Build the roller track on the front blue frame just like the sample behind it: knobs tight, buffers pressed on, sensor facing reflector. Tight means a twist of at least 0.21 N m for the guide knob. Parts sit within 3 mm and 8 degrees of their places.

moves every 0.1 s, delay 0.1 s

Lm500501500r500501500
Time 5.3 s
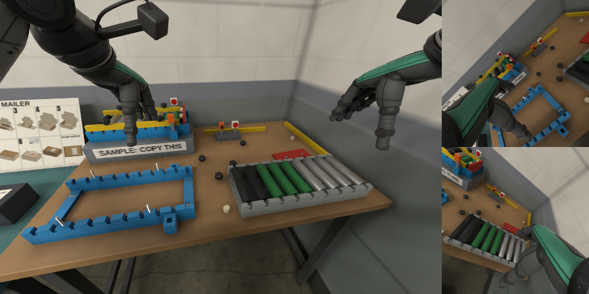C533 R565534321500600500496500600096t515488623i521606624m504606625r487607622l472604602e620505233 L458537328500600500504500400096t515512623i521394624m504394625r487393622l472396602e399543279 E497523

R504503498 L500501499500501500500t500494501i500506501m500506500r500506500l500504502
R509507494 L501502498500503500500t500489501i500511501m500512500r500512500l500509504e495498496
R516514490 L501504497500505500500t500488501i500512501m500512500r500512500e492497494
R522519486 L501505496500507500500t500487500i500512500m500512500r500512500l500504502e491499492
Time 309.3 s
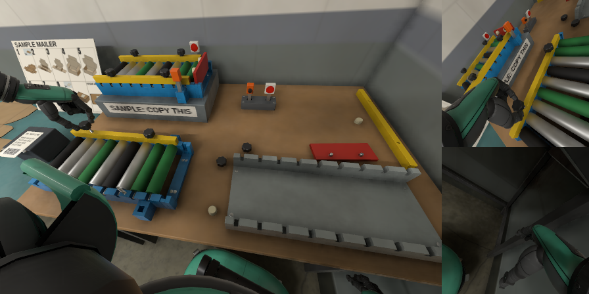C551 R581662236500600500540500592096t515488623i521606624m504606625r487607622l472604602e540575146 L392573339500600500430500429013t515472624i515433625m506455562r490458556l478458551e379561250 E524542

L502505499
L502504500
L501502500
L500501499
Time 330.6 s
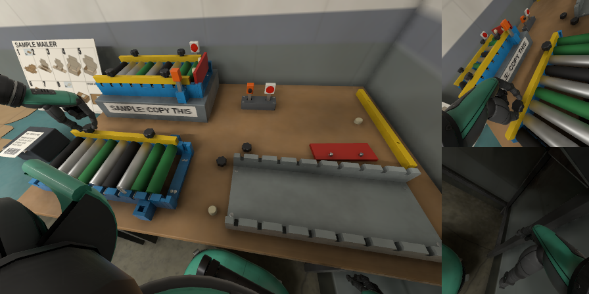C551 R581662236500600500540500592096t515488623i521606624m504606625r487607622l472604602e540575146 L393576339499600500430500429006t502468625i528439625m506455569r490459562l478459555e380561248 E524542

Lt496500499i504497500
Lt500503499i500495499
L500500500t508507500i493492500
Lt515509500i486492500
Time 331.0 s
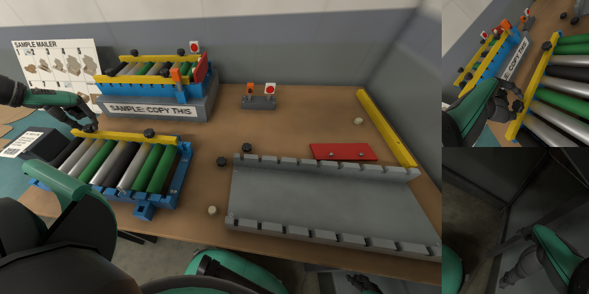C551 R581662236500600500540500592096t515488623i521606624m504606625r487607622l472604602e540575146 L393576339500600500430500429007t497468624i532437625m506455569r490459562l478459555e380561248 E524542

Lt517506500i484494500
Lt512501500i490500500
Lt506494499i497507499
Lt502488498i501512498
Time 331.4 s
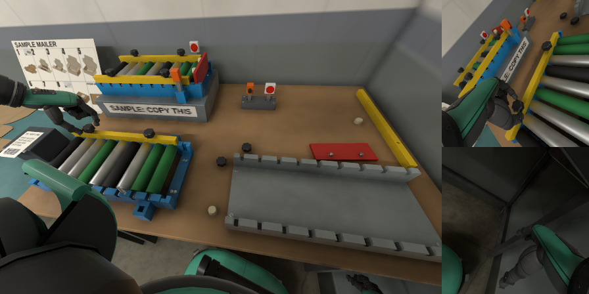C551 R581662236500600500540500592096t515488623i521606624m504606625r487607622l472604602e540575146 L393576339500600500430500429019t515476624i515429625m506455569r490459562l478459555e380561248 E524542

Lt500488498i501512498
Lt497489498i501511498
Li502511498
Lt496489497i504511497
Lt495488497i506512497
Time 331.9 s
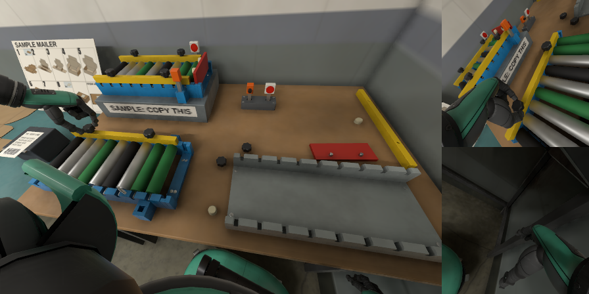C551 R580662236500600500540500592096t515488623i521606624m504606625r487607622l472604602e540575146 L393576339500600500430500429013t515472624i515433625m506455569r490459562l478459555e380562248 E524542

Lt494487498i506512497
Lt495485498i505513497
Lt497484498i503513497
Lt498484498i501513497
